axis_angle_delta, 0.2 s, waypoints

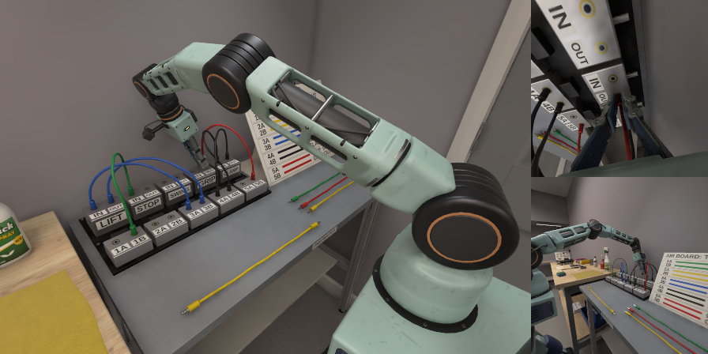R 691 -93 87, -4 -41 -91, 99 -11 0, 11. Base. Camera 42 395 518, 53 -67 -52, -77 -64 4

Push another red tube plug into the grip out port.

position: -0.1 -0.1 0.2; rotation: -0.45 0.87 -0.21 0.1; gripper: 2.1
base: 0.0 0.0 0.0
